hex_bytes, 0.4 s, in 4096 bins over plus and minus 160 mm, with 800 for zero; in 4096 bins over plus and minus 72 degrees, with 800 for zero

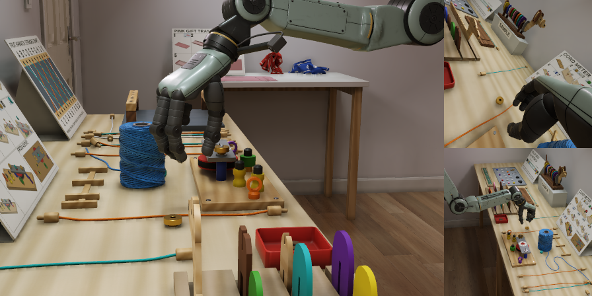R -47 209 959, 0 100 1, -81 0 -58, 39, tips 19 27 149, 31 85 150, 8 85 150, -13 48 79. Camera 318, 0 21 98, 100 -1 0

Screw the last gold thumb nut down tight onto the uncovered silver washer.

96AA259407FE80D671AAF800800800800800800800800800800800800
